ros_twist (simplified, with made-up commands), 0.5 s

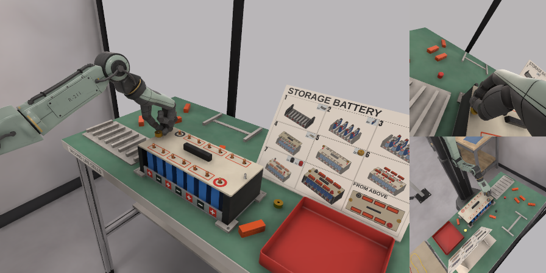R 516 10 987, 1 0 -100, 99 -16 1, 0, tips 34 60 142, 31 70 150, 7 69 149, -14 52 68. Base. Camera 70 -658 1414, 61 62 -49, 72 -69 2

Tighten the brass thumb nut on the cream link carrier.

twist: {linear: {x: 0.000, y: 0.000, z: 0.002}, angular: {x: 0.01, y: 0.00, z: -0.06}}
gripper: {position: 0.036}
thumb: {thumb_x: -0.003, thumb_y: -0.075, thumb_z: 0.017}
index: {index_x: 0.004, index_y: 0.053, index_z: 0.010}
middle: {middle_x: 0.002, middle_y: 0.052, middle_z: 0.009}
ring: {ring_x: 0.000, ring_y: -0.006, ring_z: 0.020}
cmd_vel: {linear: {x: -0.001, y: 0.000}, angular: {z: 0.001}}
